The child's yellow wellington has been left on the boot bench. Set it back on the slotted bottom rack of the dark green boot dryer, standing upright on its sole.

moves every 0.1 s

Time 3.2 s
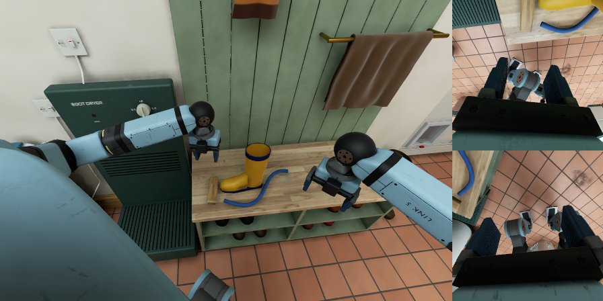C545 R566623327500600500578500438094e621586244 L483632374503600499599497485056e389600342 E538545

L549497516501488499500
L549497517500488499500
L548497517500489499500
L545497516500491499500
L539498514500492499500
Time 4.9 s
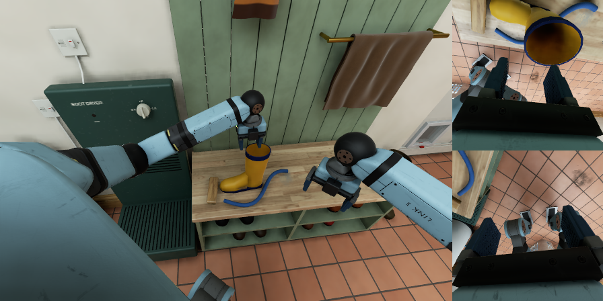C545 R566623327500600500578500438094e621586244 L519630386504600501599496512056e428609349 E538545

L500509505
L500519510
L500528510
L501532507500500499500
L501531504
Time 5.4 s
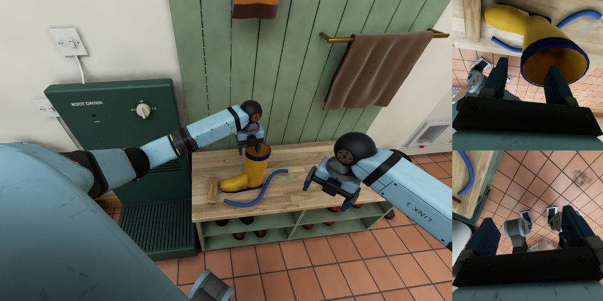C545 R566623327500600500578500438094e621586244 L520643391505600500599495512056e428611347 E538545

L501528501
L501521500
L500514500
L500507500
hold
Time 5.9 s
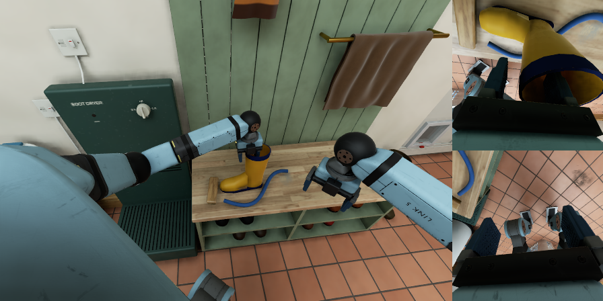C545 R566623327500600500578500438094e621586244 L520651391505600501599495512056e429613345 E538545

L500500500
L500500500500500500460
L500500500500500500460
L500500500500500500460
L500500500500500500460
L500500500500500500478
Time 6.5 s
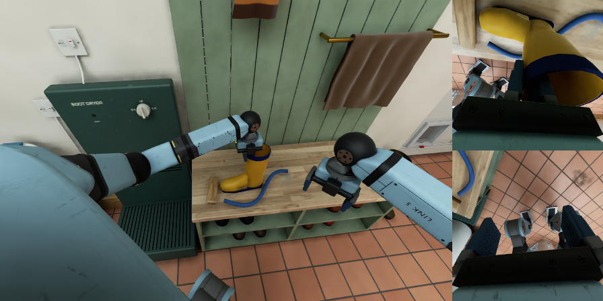C545 R566623327500600500578500438094e621586244 L520651391505600501599495512016e429614345 E538545

hold
hold
hold
L500499500
L500492500
L500483500
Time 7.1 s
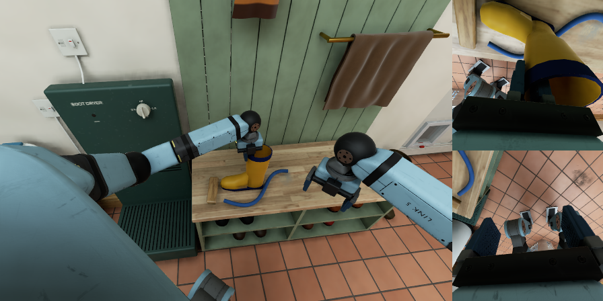C545 R566623327500600500578500438094e621586243 L520651390505600500599495512012e429613345 E538545

L500472500
L498465500e497489509
L491464500e491488509
L483468499e484491506
L478478498e480494502
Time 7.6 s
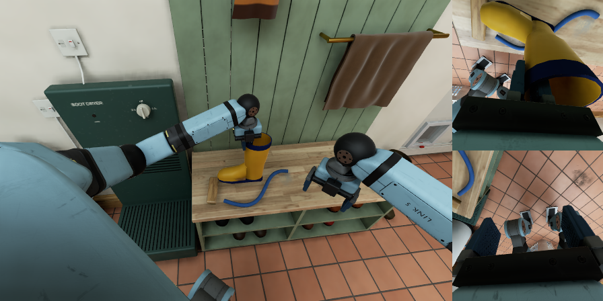C545 R566623327500600500578500438094e621586244 L516634390505600500599495512012e425609349 E538545

L478487498e480496500
L486494498e487498499
Le496499500
hold
hold
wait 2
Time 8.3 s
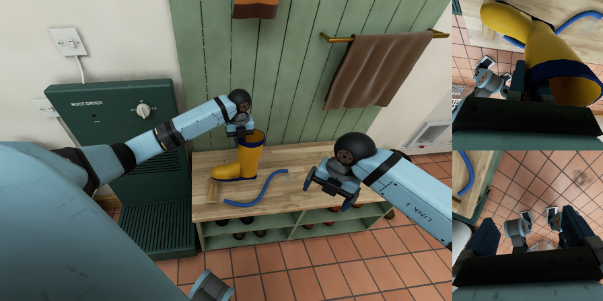C545 R566623327500600500578500438094e621586244 L510631390505600500599495512012e419608349 E538545

hold
L501498500
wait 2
L500499499
hold
L493499499
L481498498
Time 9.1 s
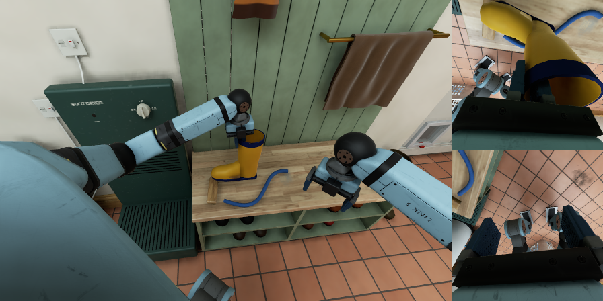C545 R566623327500600500578500438094e621586244 L509631389505600500599495512012e418608348 E538545

L468498497
L458498496
L452498495500499501500
L449498495
L448498495500500501500
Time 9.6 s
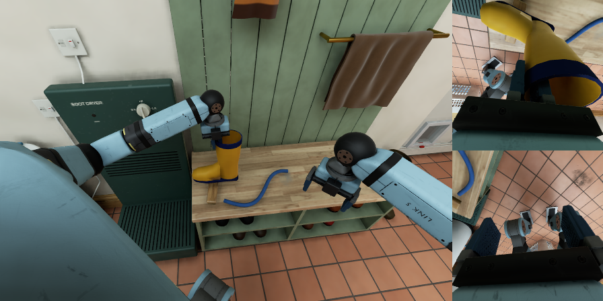C545 R566623327500600500578500438094e621586243 L486630387505600500599495513012e396603343 E538545

L447498494
L447498494
L446498495
L449499495
L454500495e459453488
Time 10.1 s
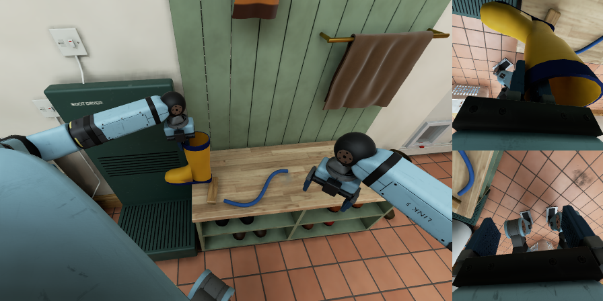C545 R566623327500600500578500438094e621586244 L457630384506600500599494513012e368586334 E538545

L457501496e465446492
L460502496e472459488
L463504496e480491477
L462508496e484516466
L456514495e484519460
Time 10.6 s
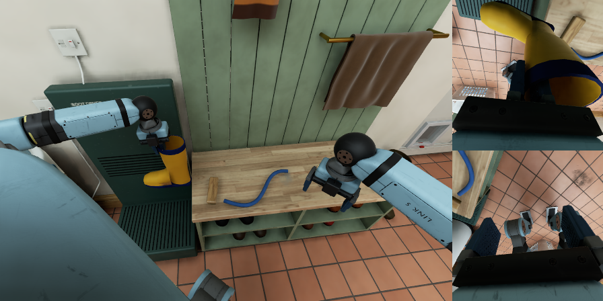C545 R566623327500600500578500438094e621586243 L435633382505600501599495512012e353574322 E538545

L453520495
L454525495
L458531495
L462537496
L468541496
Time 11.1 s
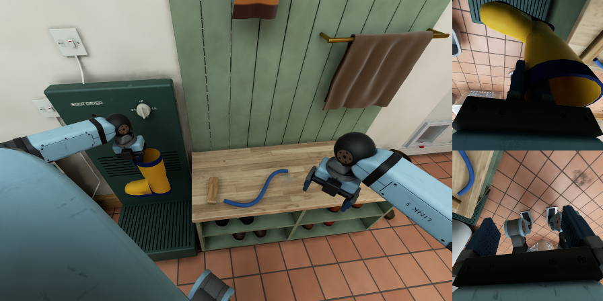C545 R566623327500600500578500438094e621586244 L411649380505600501599495513012e347581304 E538545

L473545496
L478547497e504512494
L482548497e507514498
L486550498e510519499
L491550498e514524501
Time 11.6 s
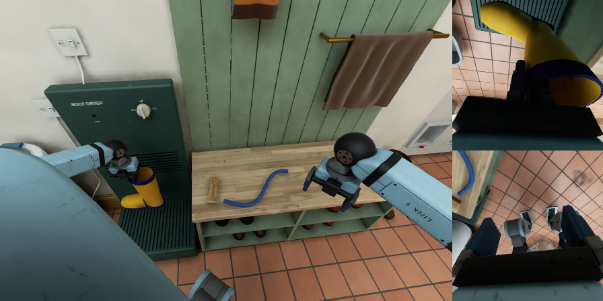C545 R566623327500600500578500438094e621586244 L399676379505600501599495513012e350589300 E538545

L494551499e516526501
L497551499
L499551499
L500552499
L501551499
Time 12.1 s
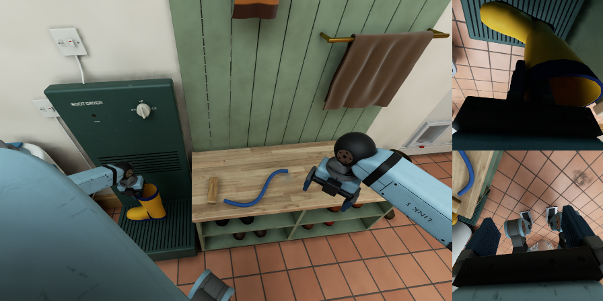C545 R566623327500600500578500438094e621586244 L396705379505600501599495513012e361605300 E538545

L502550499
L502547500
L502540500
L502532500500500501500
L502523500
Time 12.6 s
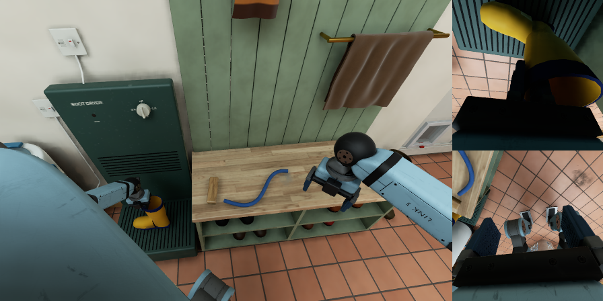C545 R566623327500600500578500438094e621586243 L396730378504600501599496513012e377619303 E538545

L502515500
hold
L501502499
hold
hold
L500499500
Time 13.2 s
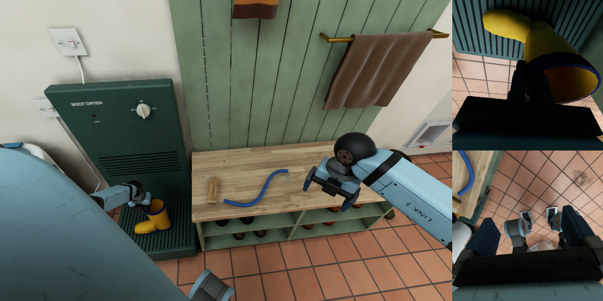C545 R566623327500600500578500438094e621586244 L396734379504600501599496513011e381621305 E538545

hold
hold
hold
L500501500500500500529
hold
hold
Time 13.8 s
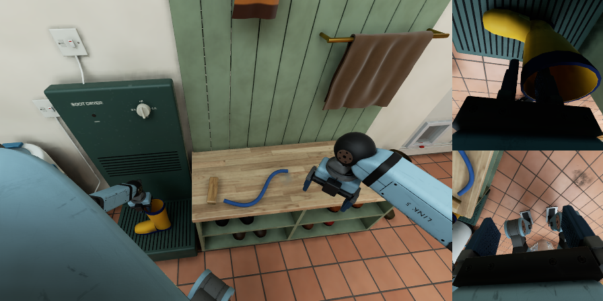C545 R566623327500600500578500438094e621586244 L396734379504600501599496513038e381621305 E538545

hold
L500499500500500500540
L501492500500500500540
L501482500500500500533
L500473500
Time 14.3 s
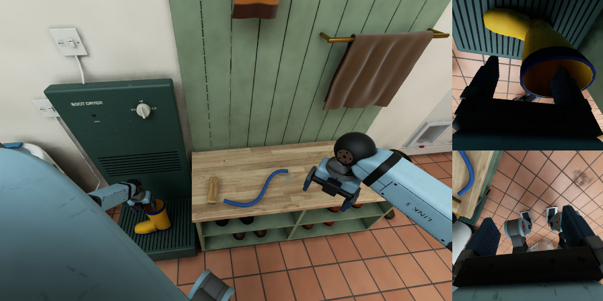C545 R566623327500600500578500438094e621586244 L397730379504600501599496513080e377619303 E538545

L500466499
L501461494
L501460489
L502465483
L503472480
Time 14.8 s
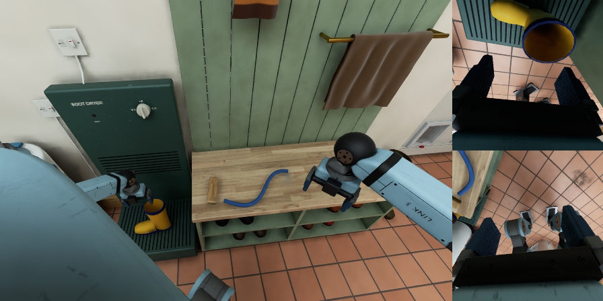C545 R566623327500600500578500438094e621586244 L397709374504600501599496513094e362607297 E538545

L502480481
L501486485
L501494492
L500498498
hold
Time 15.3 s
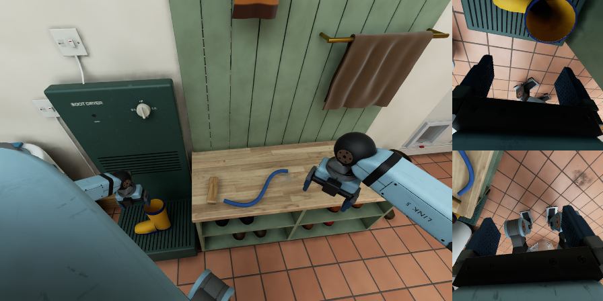C545 R566623327500600500578500438094e621586244 L398702368504600501599496513094e356602293 E538545

hold
hold
hold
hold
hold
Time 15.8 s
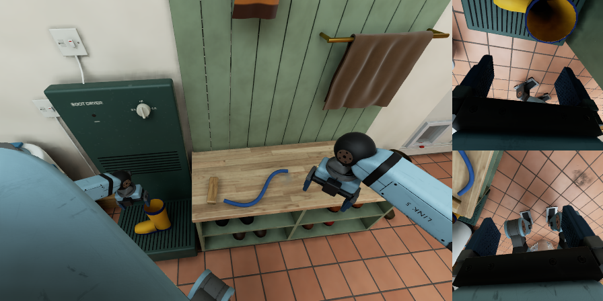C545 R566623327500600500578500438094e621586244 L398702368504600501599496513094e356602293 E538545

hold
hold
hold
hold
hold
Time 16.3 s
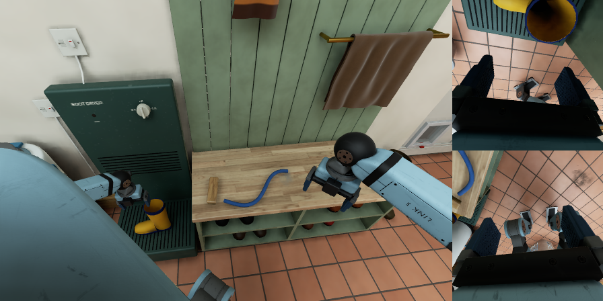C545 R566623327500600500578500438094e621586244 L398702368504600501599496513094e356602293 E538545

done
